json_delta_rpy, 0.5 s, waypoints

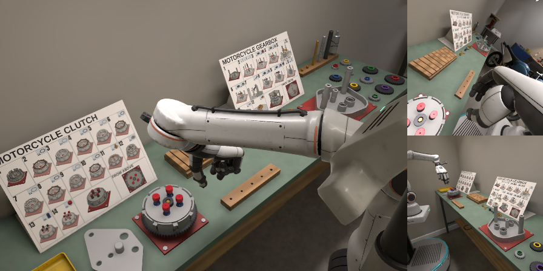R 418 203 1060, 2 2 -100, 41 -91 -1, 30, tips 21 41 177, 34 92 178, 8 92 177, -14 57 93, -30 56 84. Base. Camera -198 437 1727, 74 -26 -63, -34 -94 -1

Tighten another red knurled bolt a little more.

{"arm": {"position": {"x": -32.7, "y": -53.3, "z": 27.6}, "rotation": {"roll": -0.7, "pitch": 0.4, "yaw": -0.2}, "thumb": {"thumb_x": -0.5, "thumb_y": -0.3, "thumb_z": -0.4}, "index": {"index_x": 0.0, "index_y": -0.1, "index_z": 0.0}, "middle": {"middle_x": 0.0, "middle_y": -0.3, "middle_z": 0.0}, "ring": {"ring_x": -0.1, "ring_y": 0.0, "ring_z": 0.2}, "little": {"little_x": 0.2, "little_y": 0.0, "little_z": 0.3}}, "base": {"forward": 0.0, "left": -0.1, "turn_left": 0.0}}
